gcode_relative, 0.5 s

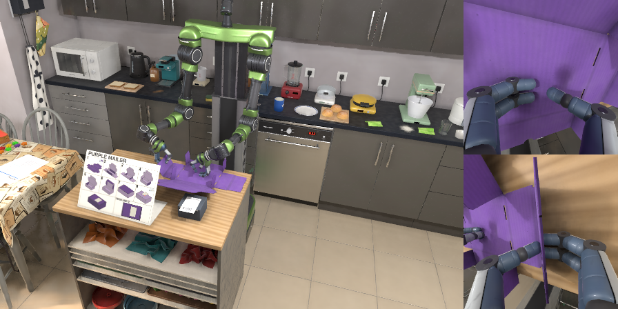R 503 -222 30, 21 44 -87, 0 -89 -45, 0, tips 0 -7 128, 12 9 130, -12 8 130. L 509 -14 10, 1 -34 -94, 0 -94 34, 15, tips 0 17 130, 12 -15 130, -12 -15 131. Base. Camera 2192 637 1249, -82 -22 -52, -28 96 4

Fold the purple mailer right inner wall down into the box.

T1 G91 G1 X0.3 Y34.5 Z40.9 A-13.1 B0.4 C0.3 S0.2
T2 G91 G1 X0.0 Y0.0 Z0.0 A0.0 B0.0 C0.0 S20.3
T2 M100 (index) 0.0 -0.5 0.9
